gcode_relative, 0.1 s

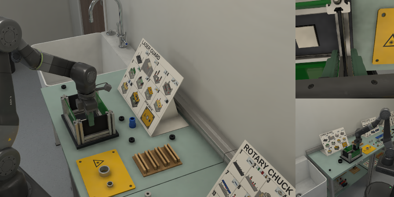R 458 -1 994, 0 0 -100, -34 -94 0, 22. Base. Camera -224 -1004 1923, 59 58 -57, 69 -72 -1

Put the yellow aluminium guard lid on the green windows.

G91 G1 X-2.7 Y-3.6 Z16.7
